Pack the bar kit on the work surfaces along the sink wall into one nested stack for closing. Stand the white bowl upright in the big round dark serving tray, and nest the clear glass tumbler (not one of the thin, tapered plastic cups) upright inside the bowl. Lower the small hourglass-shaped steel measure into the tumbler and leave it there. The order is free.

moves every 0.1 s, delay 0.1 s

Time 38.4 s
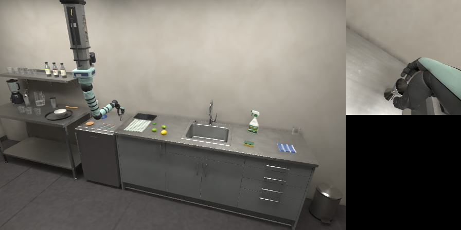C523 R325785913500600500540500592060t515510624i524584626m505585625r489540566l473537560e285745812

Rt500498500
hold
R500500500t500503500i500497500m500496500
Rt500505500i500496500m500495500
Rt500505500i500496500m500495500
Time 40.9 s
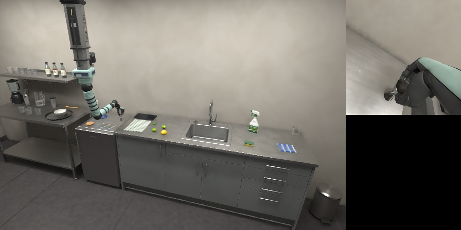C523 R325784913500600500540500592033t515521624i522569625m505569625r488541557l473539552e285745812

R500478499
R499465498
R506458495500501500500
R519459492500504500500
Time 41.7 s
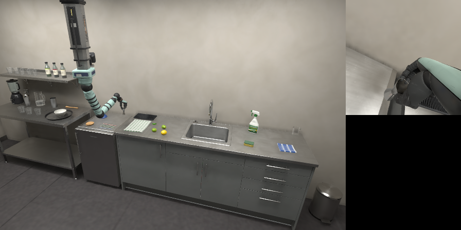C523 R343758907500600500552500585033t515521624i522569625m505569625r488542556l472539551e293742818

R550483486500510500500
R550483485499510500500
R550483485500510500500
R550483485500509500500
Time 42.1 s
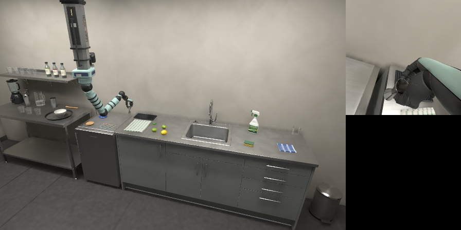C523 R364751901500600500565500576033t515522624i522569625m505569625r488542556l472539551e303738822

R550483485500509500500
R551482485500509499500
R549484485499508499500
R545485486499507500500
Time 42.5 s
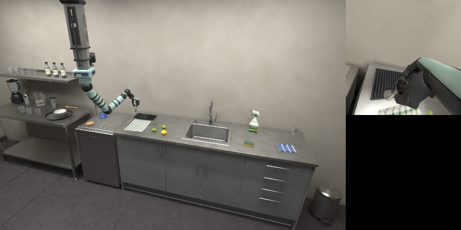C523 R389743894500600500575500566033t515521624i522569625m505569625r488542556l472539551e315732826

R536488489500506500500
R523492492500504500500
R512496495500502500500
R505498498
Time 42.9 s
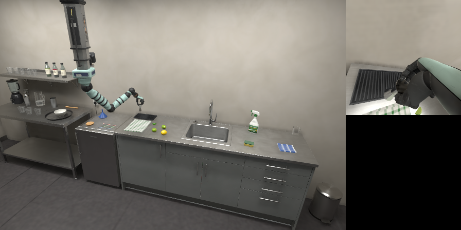C523 R397739892499600500578501562033t515522624i522569625m505569625r488542556l472539551e322728827

R501499499500500499500
hold
hold
hold
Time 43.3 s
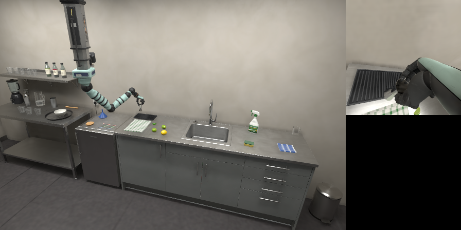C523 R398739891500600500578500562033t515521624i522569625m505569625r488542556l472539551e322728827

B500498499
B500494497
B500488493
B500480489
R501500500 B500473485
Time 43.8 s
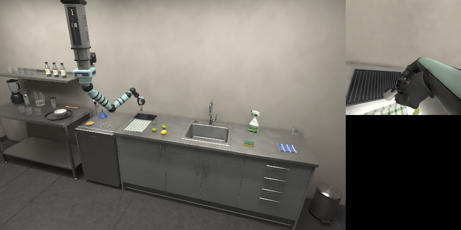C523 R403739890500600500579500561033t515521624i522569625m505569625r488542556l472539551e328728826

B500467482
B500462478
B499456475
B499451472
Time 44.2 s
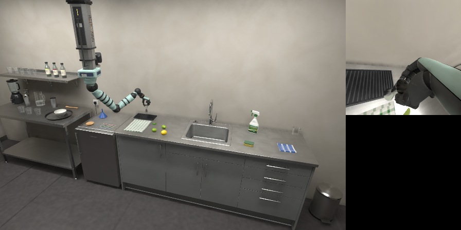C523 R424739882500600500583500556033t515522624i522569625m505569625r488542556l472539551e346728823

B499446470
B499442467
B499438465
B499436464
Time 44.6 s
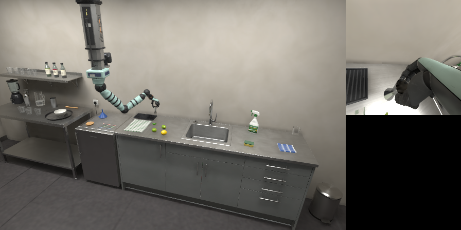C523 R456739867500600500588500548033t515522624i522569625m505569625r488542556l472539551e375728815

B498433462
B498431460
B498429460
B498428460
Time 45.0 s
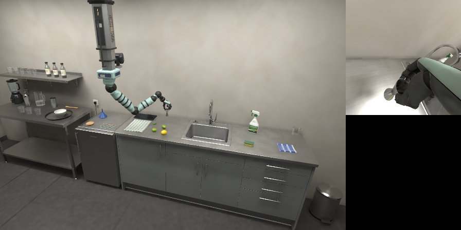C523 R494739844500600500593500537033t515522624i522569625m505569625r488542556l472539551e407728802

B498428460
B498429460
R500500500 B498431460
B499432461
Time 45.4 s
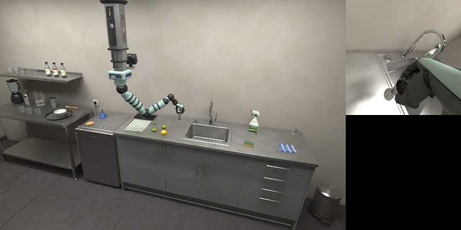C523 R531739816500600500597500525033t515522624i522569625m505569625r488542556l472539551e439728785

B499434463
B499438465
B498441467
B499445469
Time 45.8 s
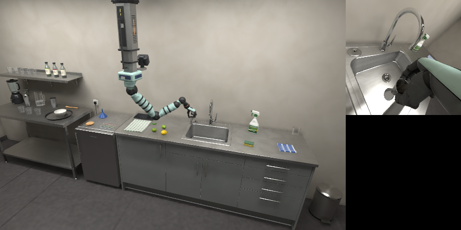C523 R561739787500600500599500514033t515522624i522569625m505569625r488542556l472539551e466728767

B499450471
B499455474
B500460478
B500467481
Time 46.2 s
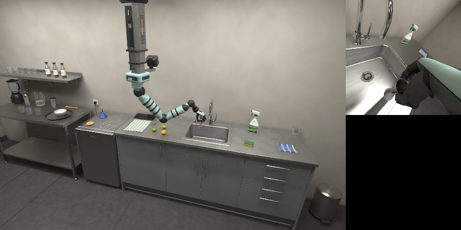C523 R581739762500600500600500506032t515522624i522569625m505569625r488542556l472539551e483728752

B500473484
B500479488
B500485492
B500492496
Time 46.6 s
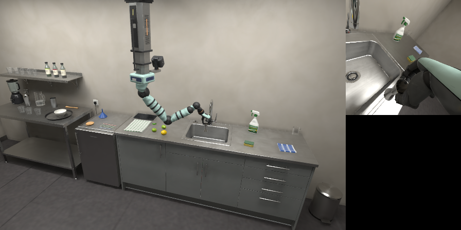C523 R590739749500600500600500501032t515522624i522569625m505569625r488542556l472539551e492728744

B501497499
Rt503521495i499490498m500489496r500501500l500501500 B502497500
B504493501
B507488501
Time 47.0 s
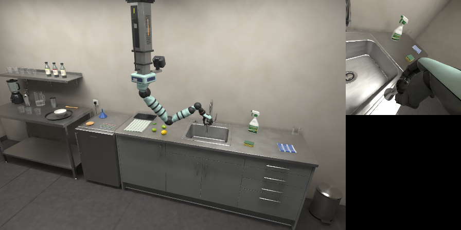C523 R592739748500600500600500501032t515522624i522569625m505569625r488542556l472540551e494728743

B510483502
B513479503
B515475503
B517472503
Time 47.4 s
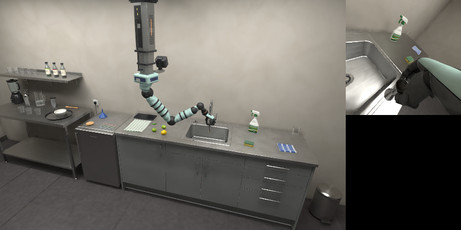C523 R601739748500600500600500502032t516521624i522569625m505569625r488543556l472540551e504728743

B519468504
B521464505
B523461505
B525458505
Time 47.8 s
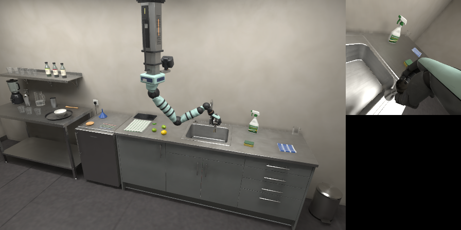C523 R618739748500600500600500503032t516521624i522569625m505569625r488543556l472540551e522728742

B527455505
B529452506
B531450507
B532447507
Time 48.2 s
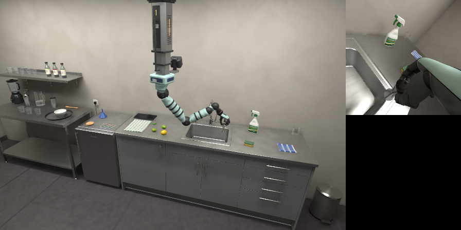C523 R642739749500600500600500505032t516521624i522569625m505569625r488543556l472540551e546728741

B533445507
B534443507
B536441507
B536440507
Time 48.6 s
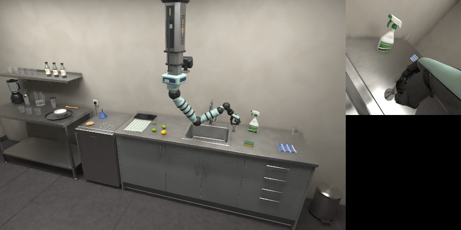C523 R670739751500600500600500507032t516521624i522569625m505569625r488543556l472540551e575728741

B537438508
B538438508
B538437508
B538437508
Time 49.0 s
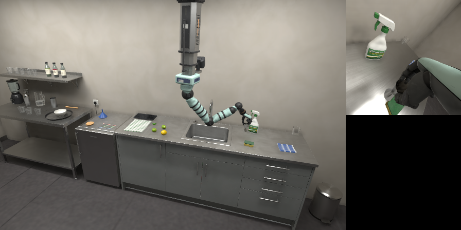C523 R702739754500600500600500509032t516521624i522569625m505569625r488543556l472540551e607728742

B538437508
B538437508
B538438508
B537438507
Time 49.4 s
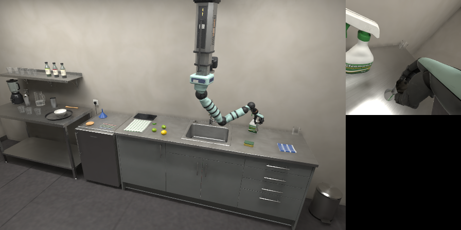C523 R734739758500600500599500512032t516521624i522569625m505569625r488543556l472540551e640728743

B537439507
Rt501521495 B536441507
B535443508
B534444507
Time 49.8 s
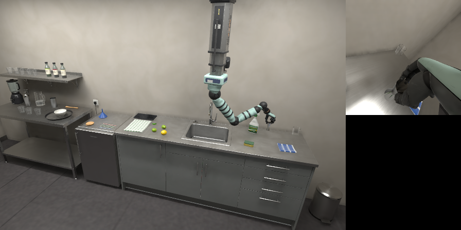C523 R765739762500600500599500514032t515521624i522569625m505569625r488543556l472540551e670728745

B532446507
B531449506
B529452506
B528454506
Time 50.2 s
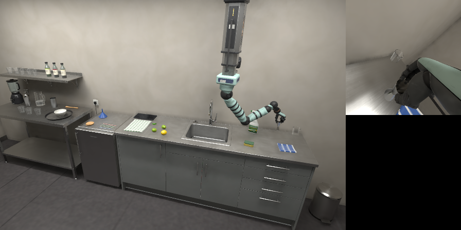C523 R791739766500600500599500516032t515521624i522569625m505569625r488543556l472540551e697728747

B526457506
B524460505
B521464504
B519468504
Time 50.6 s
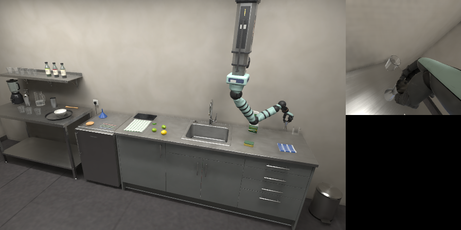C523 R813739770500600500598500518032t515521624i522569625m505569625r488543556l472540551e717728750

B517471504
B515475503
B513479502
B511483502
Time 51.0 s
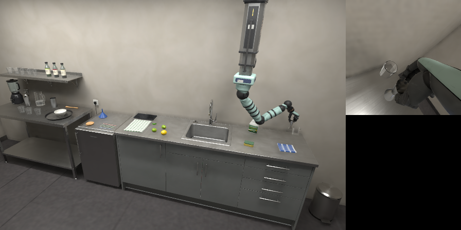C523 R826739773500600500598500519032t515521624i522569625m505569625r488543556l472540551e730728751

B508487502
B505491501
B502495501
hold
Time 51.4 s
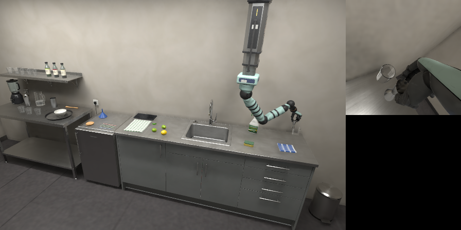C523 R832739774500600500598500519032t515521624i522569625m505569625r488543556l472540551e735728752

hold
hold
hold
R506500504
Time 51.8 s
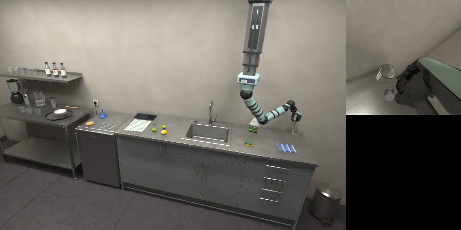C523 R832739774500600500598500519032t515521624i522569625m505569625r488543556l472540551e735728752

R513501510501500500500
R524501519502499499500
R533503526502499499500
R538503529502499498500
